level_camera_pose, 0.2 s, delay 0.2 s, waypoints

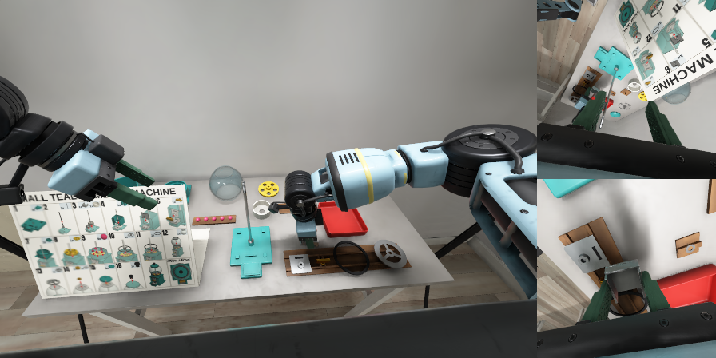R 126 502 290, 26 97 -2, 7 0 100, 43. L -237 253 244, 41 88 23, -49 0 87, 60. Base. Camera 577, 0 67 74, 100 0 0
R532626323526597498507500600043 L441563311541588523451500587060 B500500500

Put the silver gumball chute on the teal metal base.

R531624319525597505479500598030 L441563311541588523450500587060 B499500500
